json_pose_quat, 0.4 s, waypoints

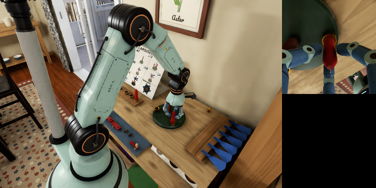R 426 -47 98, 0 -2 -100, -94 -33 1, 27, tips 0 -21 146, 18 11 146, -19 11 146. Base. Camera -120 -402 735, 52 59 -62, 74 -68 -2
{"arm": {"position": [0.426, -0.047, 0.098], "rotation": [0.009, 0.817, -0.577, 0.003], "gripper": 0.027, "thumb": [0.000, -0.021, 0.146], "index": [0.018, 0.011, 0.146], "middle": [-0.019, 0.011, 0.146]}, "base": [0.000, 0.000, 0.000]}

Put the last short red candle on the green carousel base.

{"arm": {"position": [0.426, -0.047, 0.101], "gripper": 0.034, "thumb": [0.000, -0.025, 0.147], "index": [0.022, 0.013, 0.146], "middle": [-0.022, 0.013, 0.147]}}
